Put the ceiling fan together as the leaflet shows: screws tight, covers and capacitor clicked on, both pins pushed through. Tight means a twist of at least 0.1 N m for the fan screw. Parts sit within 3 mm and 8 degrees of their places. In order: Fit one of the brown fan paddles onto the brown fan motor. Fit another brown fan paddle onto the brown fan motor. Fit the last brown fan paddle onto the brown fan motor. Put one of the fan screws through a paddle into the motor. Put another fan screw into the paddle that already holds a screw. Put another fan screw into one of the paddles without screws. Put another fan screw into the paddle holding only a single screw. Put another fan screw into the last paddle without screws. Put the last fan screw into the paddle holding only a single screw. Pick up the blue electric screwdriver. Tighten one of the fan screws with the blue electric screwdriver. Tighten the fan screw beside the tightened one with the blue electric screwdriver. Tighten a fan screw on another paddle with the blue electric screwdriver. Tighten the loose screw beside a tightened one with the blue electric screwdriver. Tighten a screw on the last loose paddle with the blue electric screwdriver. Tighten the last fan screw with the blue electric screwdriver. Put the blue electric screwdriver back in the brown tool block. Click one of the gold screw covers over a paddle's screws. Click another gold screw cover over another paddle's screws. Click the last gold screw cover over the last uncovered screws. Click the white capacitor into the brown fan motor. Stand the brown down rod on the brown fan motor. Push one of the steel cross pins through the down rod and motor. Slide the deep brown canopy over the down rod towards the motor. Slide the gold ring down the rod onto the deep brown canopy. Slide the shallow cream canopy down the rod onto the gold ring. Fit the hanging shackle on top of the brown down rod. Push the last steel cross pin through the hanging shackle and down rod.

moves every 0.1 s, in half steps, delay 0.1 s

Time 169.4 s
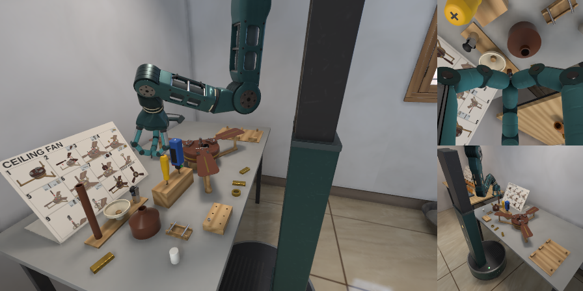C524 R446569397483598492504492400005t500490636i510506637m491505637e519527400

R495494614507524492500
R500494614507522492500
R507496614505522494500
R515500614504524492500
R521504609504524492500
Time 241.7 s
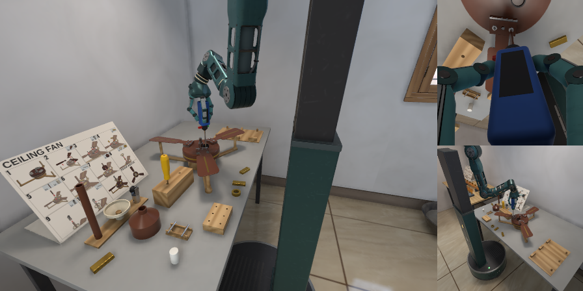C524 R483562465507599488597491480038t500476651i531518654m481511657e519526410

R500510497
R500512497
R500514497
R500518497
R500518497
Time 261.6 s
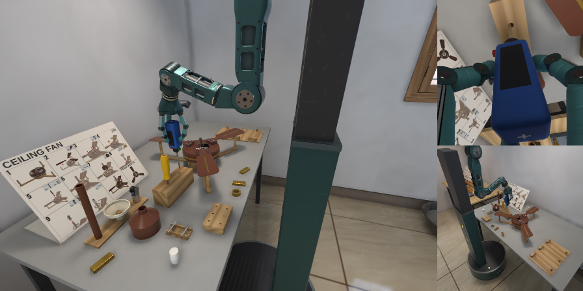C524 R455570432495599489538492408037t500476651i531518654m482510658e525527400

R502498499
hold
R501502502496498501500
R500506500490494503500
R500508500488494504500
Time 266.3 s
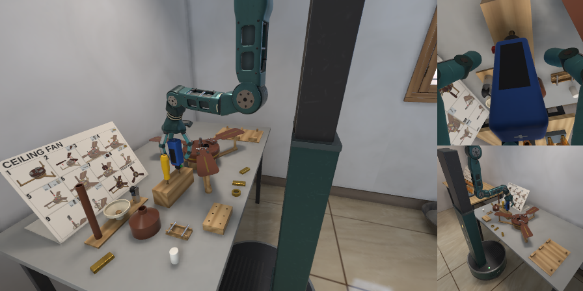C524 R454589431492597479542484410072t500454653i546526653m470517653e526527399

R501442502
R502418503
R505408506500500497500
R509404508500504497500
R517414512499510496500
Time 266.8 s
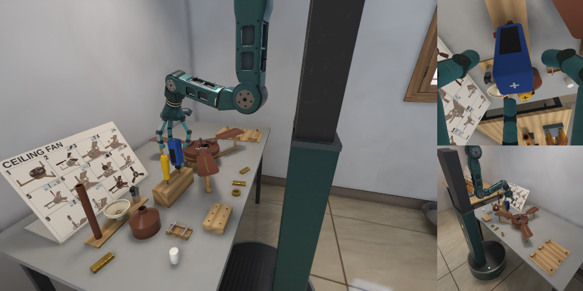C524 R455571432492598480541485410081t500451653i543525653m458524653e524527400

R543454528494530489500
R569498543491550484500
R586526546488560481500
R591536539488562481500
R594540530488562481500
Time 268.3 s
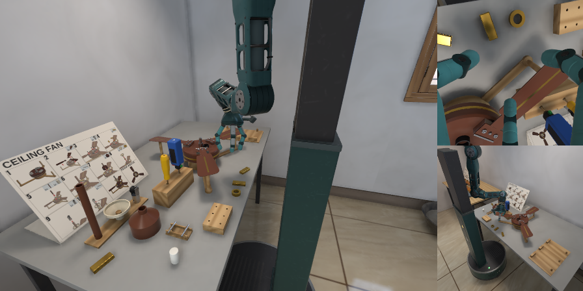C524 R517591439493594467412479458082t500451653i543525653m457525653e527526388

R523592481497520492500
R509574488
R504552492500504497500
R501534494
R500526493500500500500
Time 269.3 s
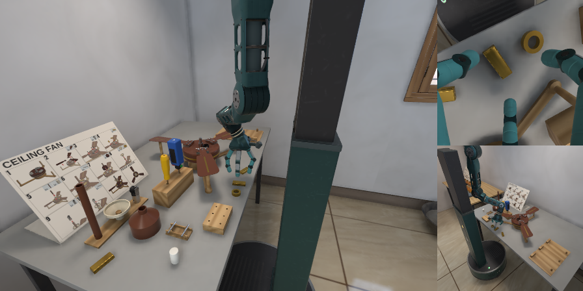C524 R522612434493594466406483471082t500451653i543525653m457525653e525526392

R500538483
R500544480
R496540485
R497532490
R500524493
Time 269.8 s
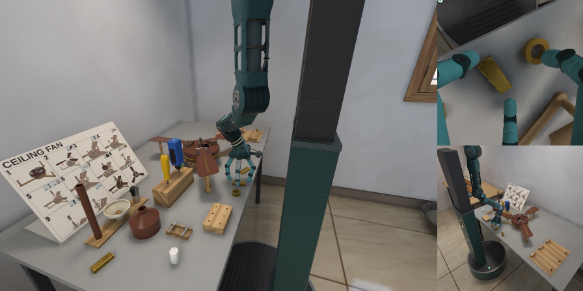C524 R521622430493594467406483471082t500451653i543525653m457525653e525526393

hold
R500504497
hold
hold
Rt500510500
Rm510494500
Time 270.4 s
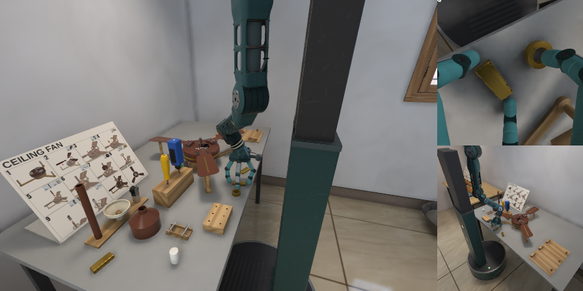C524 R521624429493594467406483471082t500451653i543525653m457525653e525526393

hold
hold
Rt500502500m505497500
Rt500504499
Rt500506499
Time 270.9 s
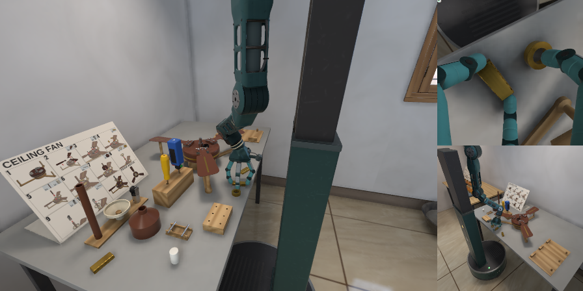C524 R521624429493594467406483471071t500459653i543525653m464521653e525526393

Rt500508499
Rt500508499
Rt500508498m505497499
hold
hold
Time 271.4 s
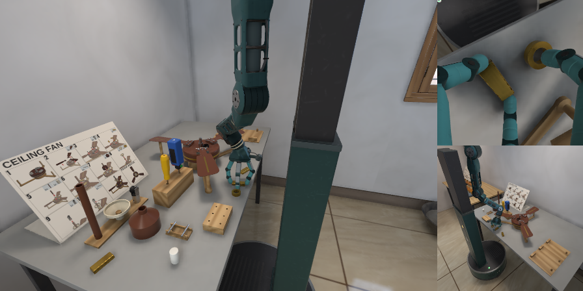C524 R521624429493594467406483471070t500462652i543525653m462522654e525526393

R502480499
R503464500
R502470499
hold
hold
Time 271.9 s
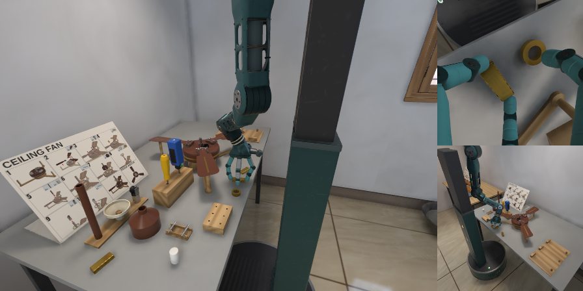C524 R522619429493594467406483471070t500463652i543525653m462522654e526526390

hold
hold
hold
R500484503
R500464503
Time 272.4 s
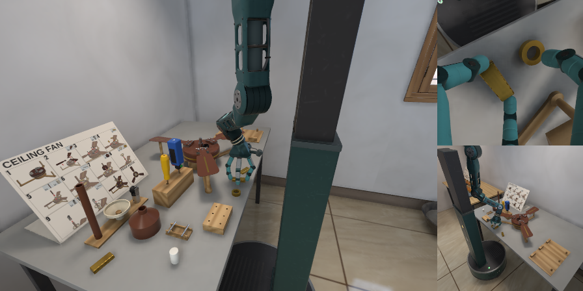C524 R522618429493594467406483471070t500463652i543525653m462522654e526526390

R495442504500498500500
R488426507500494500500
R471420521500490500500
R456422535500486500500
R439434548500484500500
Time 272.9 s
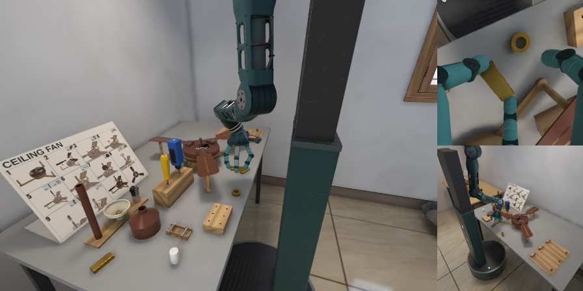C524 R518601432495594467407483466070t500463652i543525653m462522654e528526388

R426448558498482501500
R418460564498482501500
R417466566498482501500
R419472565500482500500
R421476564500480500500
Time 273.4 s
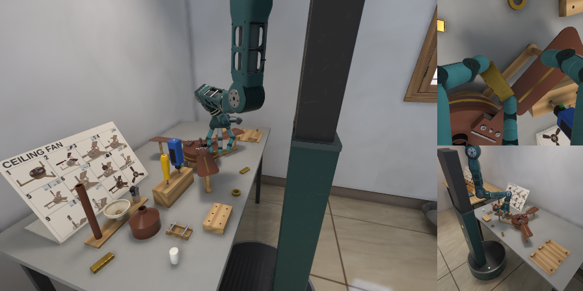C524 R498589448501594467414483452070t500463652i543525653m462522654e519526406

R421484561498480501500
R426492558498480501500
R448508541500484500500
R475520523501490502500
R494516509
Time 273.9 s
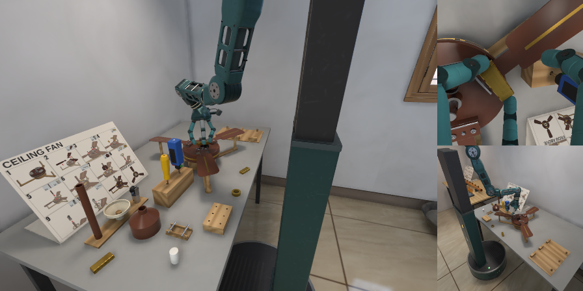C524 R481588461507594466423483438070t500463652i543525653m462522654e506523420

R500506503
R500500500
hold
hold
hold
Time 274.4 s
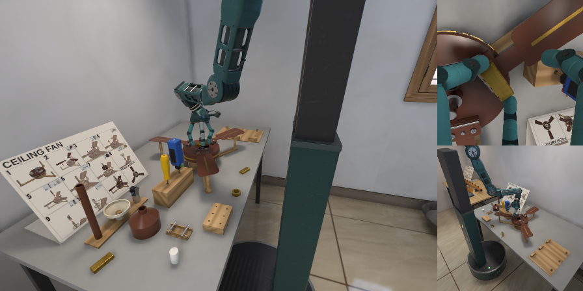C524 R481589462506594467424483438070t500463652i543525653m462522654e506523420

R503510500499498498500
R505518504498494497500
R504520502
R503520500
R502518499
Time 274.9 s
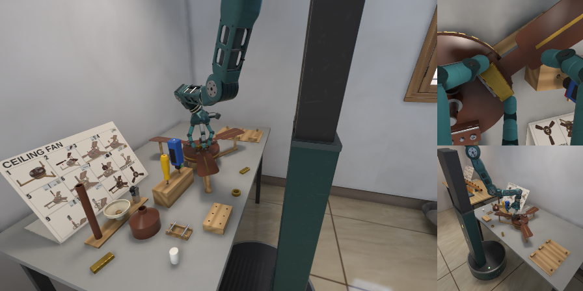C524 R482593463508594466425483436070t500463652i543525653m462522654e505522421

R500514500
R498508501
R500508500
R500510500
R498512501
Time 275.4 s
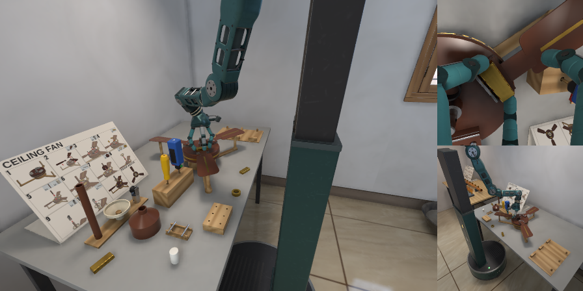C524 R482596462508594466425483436070t500463652i543525653m462522653e505522422

hold
Rt500497501
R498506501t500495501
Rt500494502
Rt500497501
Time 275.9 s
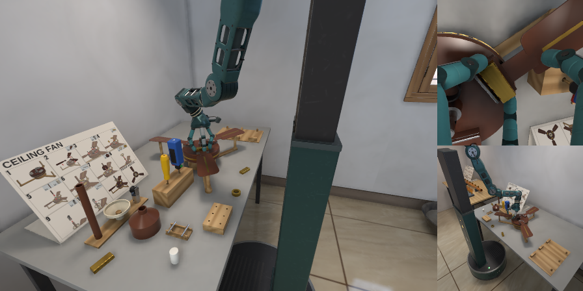C524 R481597463508594466425483436071t500459653i543525653m464521653e505522422

R504496499t500501501
R504492499t500504499
R506490498
R504490499t500504498
R504492499t500504498
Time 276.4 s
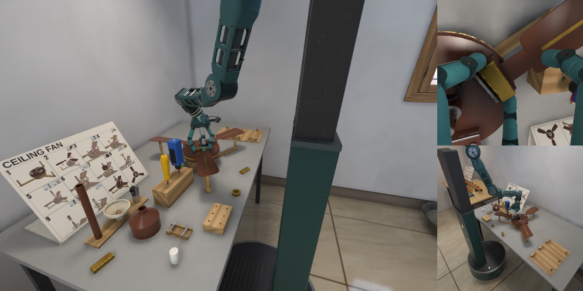C524 R482595463508594466425483436071t500460653i543525653m463521654e505522422

Rt500505498
Rt500505498
Rt500505499
Rt500503500m505497499
Rt500501500m502499500
Rt500499500m501500500
Rt500498500i501501500m499500500
Rt500497500i502501500m499501500
Rt500497500i503502500m498501500
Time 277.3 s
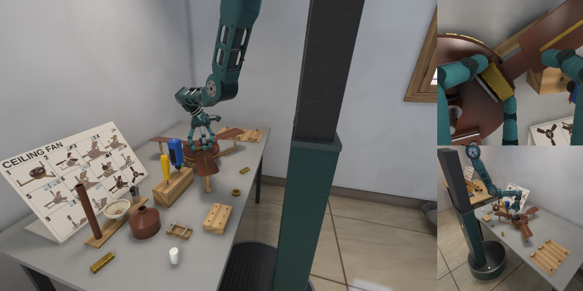C524 R482595462508594466425483436074t500461652i543525653m460523654e505522421

Rt500492500i506503500m495503499
Rt500488501i507504500m492504499
Ri505503500m495503499
Rt500494500i501501500
Ri498499500m500500499
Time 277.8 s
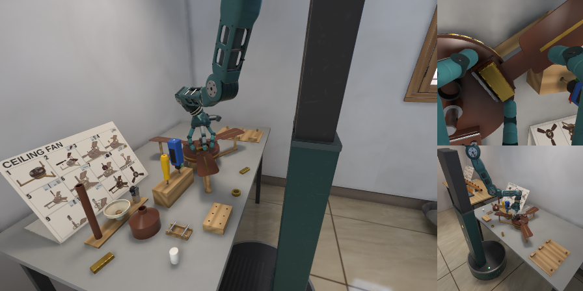C524 R482595463508594466425483436093t500448652i550529653m453527653e505522421

Rt500499500i497498500
Ri497498500
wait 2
R498472504t500504500i496498500m503498500
R496446508504500502500i495497500m505497500
R494434522511512512500t500512499i486492498m515491498
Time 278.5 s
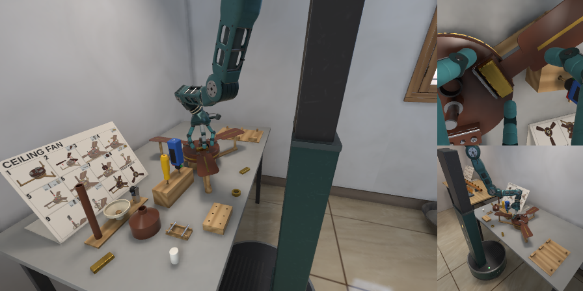C524 R482589464508594467425484436085t500450653i544526653m456525652e506523421

R497442532514530519500t500501500i499499500m501499500
R502464536515546526500
R507492532511556529500
R510508530510560527500
R511512529509562526500
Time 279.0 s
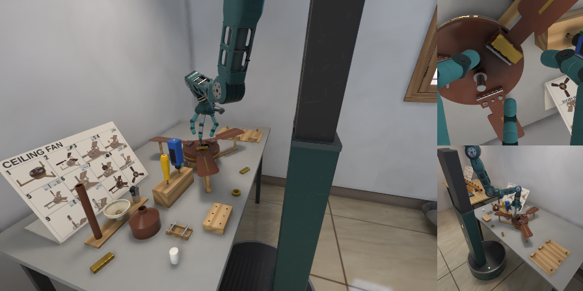C524 R481582472476596482410472467081t500451653i543525653m458524652e512524419

R514510529508564524500
R518508531507564522500
R524508532507564522500
R527508530506564521500
R531506529503564520500
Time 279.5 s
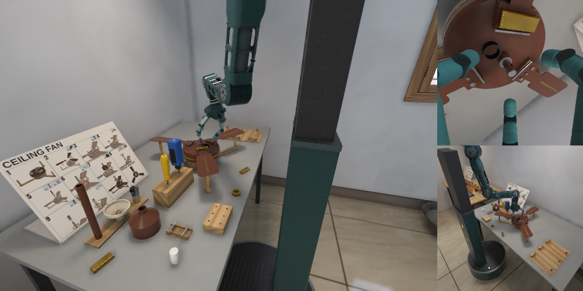C524 R486585481454588510414453518082t500451653i543525653m457525652e518525416

R533506528503564520500
R536506525500566520500
R539506519499566518500
R543506518498566517500
R546508518496566518500
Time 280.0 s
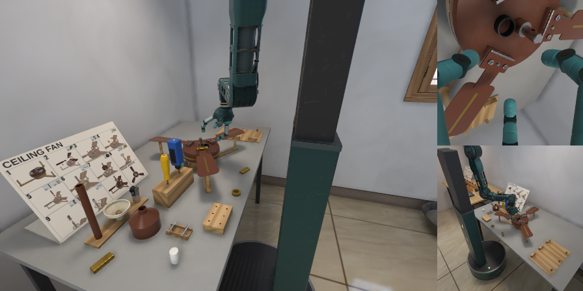C524 R496586488454580538447441561082t500451653i543525653m457525652e521526411

R549508516494566519500
R551506512494564519500
R554508502493564518500
R554510495492564519500
R552510493492564519500
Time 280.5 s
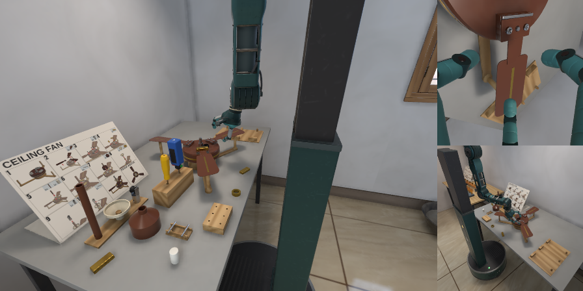C524 R510588490469576557501441580082t500451653i543525653m457525652e523527406

R551512492489564518500
R549514489487564520500
R546514485486564521500
R544514479486564521500
R543514478487562522500
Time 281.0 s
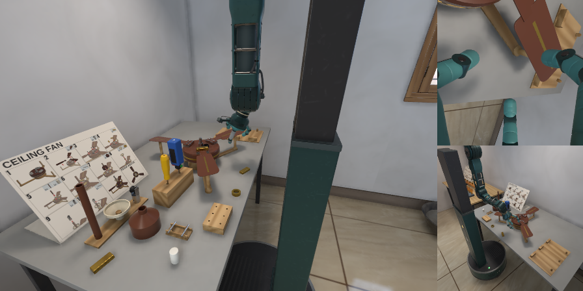C524 R523591487490580560556455569082t500451653i543525653m457525652e523527402

R538514474485562524500
R535516469483560525500
R531516467482560526500
R528514464482560526500
R523514461481560529500
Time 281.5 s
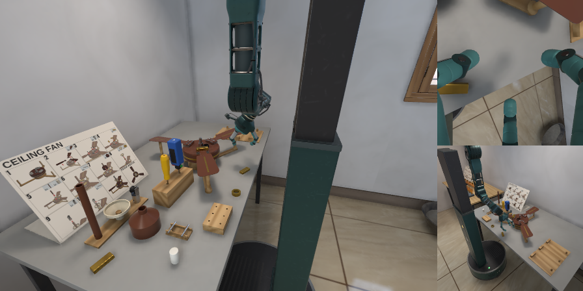C524 R532595479501587549593481532082t500451653i543525653m457525652e521527398

R519514461481558529500
R513516460483558530500
R507514462481556532500
R502514466482556533500
R497512470482554536500
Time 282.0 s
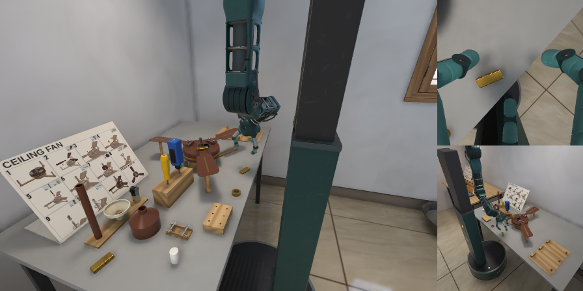C524 R535599469497594534598510481082t500451653i543525653m457525652e518526394

R495512469482554536500
R494516472483552538500
R491532474485550536500
R490546477487546532500
R492552486491530522500
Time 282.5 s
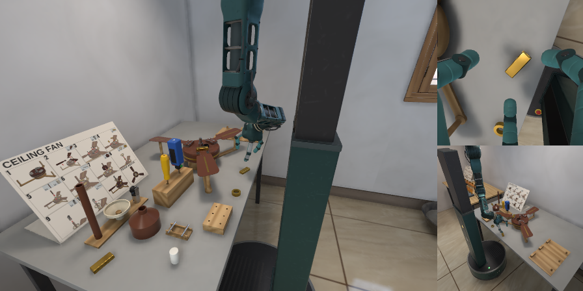C524 R532606461478594525571533437082t500451653i543525653m457525652e516526394

R495548494496512508500
R497528500
hold
R500500500500500500500
hold
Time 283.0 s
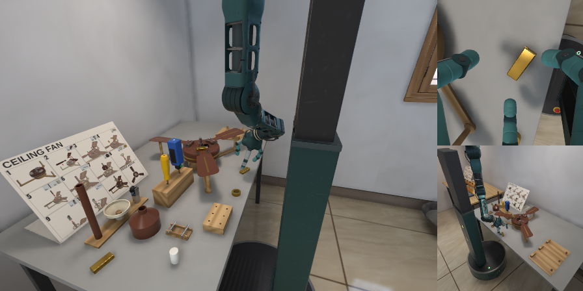C524 R532613460476594525566534433082t500451653i543525653m457525652e518527397

hold
R494518505
R490536510
R488542511
R488538511
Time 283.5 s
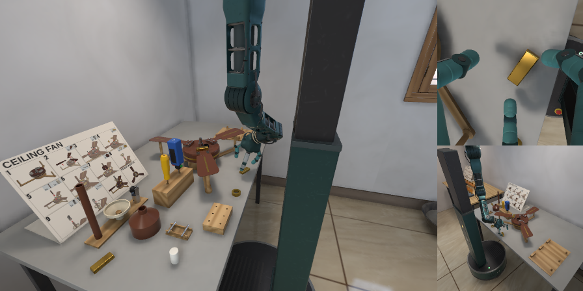C524 R530618462476594525566534433082t500451653i543525653m457525652e522527400

R490532507
R494522505
R497512502
hold
hold
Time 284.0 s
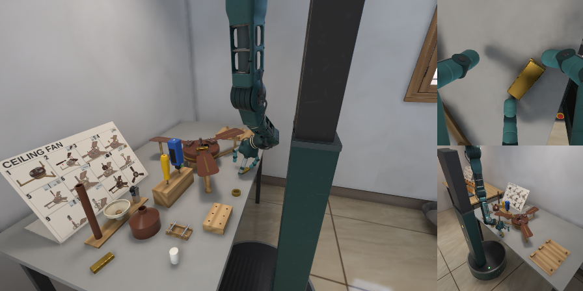C524 R528624463476594525566534433082t500451653i543525653m457525652e525527404

hold
Ri490494500m510494500
hold
Ri490494500m510494500
Ri492496500m507496500
Ri489494499m510494499
hold
